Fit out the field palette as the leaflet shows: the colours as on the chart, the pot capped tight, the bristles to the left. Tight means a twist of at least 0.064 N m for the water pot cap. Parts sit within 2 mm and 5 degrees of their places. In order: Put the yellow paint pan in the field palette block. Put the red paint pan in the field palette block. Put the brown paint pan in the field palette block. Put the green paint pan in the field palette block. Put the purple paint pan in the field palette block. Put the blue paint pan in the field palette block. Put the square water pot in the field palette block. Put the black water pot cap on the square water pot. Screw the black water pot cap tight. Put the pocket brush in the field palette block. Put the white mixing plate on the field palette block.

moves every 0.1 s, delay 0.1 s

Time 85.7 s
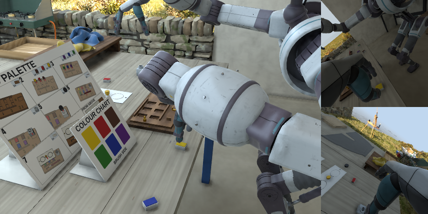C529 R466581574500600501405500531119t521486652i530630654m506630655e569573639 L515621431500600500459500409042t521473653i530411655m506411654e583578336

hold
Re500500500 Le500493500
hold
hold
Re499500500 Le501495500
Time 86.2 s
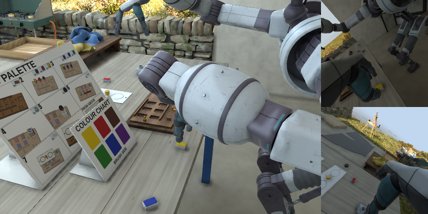C529 R467581574500600501405500531119t521486652i530630654m506630655e569573639 L515621431500600500459500409042t521473653i530411655m506411654e583575336

hold
hold
Le500493500
hold
hold
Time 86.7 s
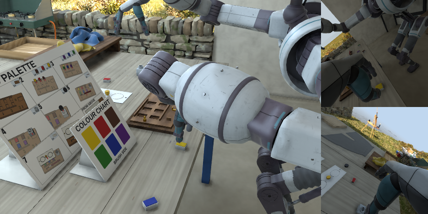C529 R466581574500600501405500531119t521486652i530630654m506630655e569573639 L515621431500600500459500409042t521473653i530411655m506411654e583574336

Re500501501 Le500495500
hold
hold
hold
hold
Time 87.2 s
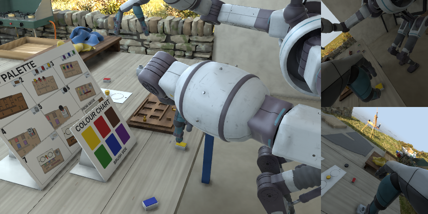C529 R466581574500600501405500531119t521486652i530630654m506630655e569572639 L515621431500600500459500409042t521473653i530411655m506411654e583571336

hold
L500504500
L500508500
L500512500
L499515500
